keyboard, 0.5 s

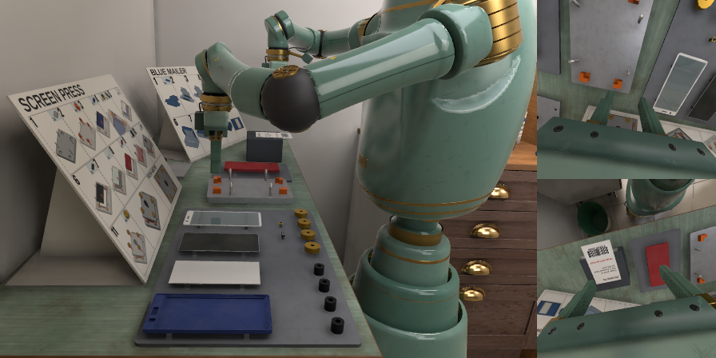R 28 151 1180, 0 100 0, 5 0 -100, 110. L -103 245 836, -1 100 0, 10 0 -100, 43. Base. Camera 334, 2 31 95, 100 -5 0

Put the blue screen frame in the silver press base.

L> d14 f1 s108 e1 z14
